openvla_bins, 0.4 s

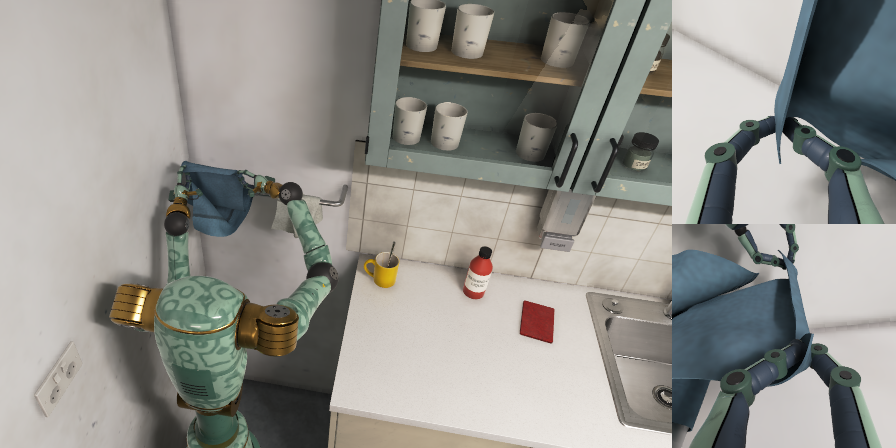R -281 -135 1556, -90 -30 32, 6 -80 -59, 0, tips 0 6 93, 0 8 98. L -437 -159 1569, 5 -93 37, 24 37 90, 0, tips 0 3 96, 0 -7 97. Camera 1307, 5 -77 -64

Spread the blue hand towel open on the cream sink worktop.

132 71 66 79 66 157 1 128 128 128 128 128 128 132 71 66 155 163 115 1 128 128 128 128 128 128
